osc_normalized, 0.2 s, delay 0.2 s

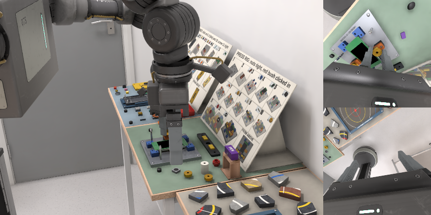R 487 -385 341, 0 0 -100, 0 -100 0, 110. L 450 248 58, 0 0 -100, 57 82 0, 24. Base. Camera 495 -1078 699, -4 92 -39, 100 2 -5

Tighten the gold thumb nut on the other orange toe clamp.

[0.000, 0.000, 0.000, 0.000, 0.000, 0.000, -1.00, 0.000, 0.000, 0.000, 0.000, 0.000, -0.666, 1.00, 0.000, 0.000, 0.000]
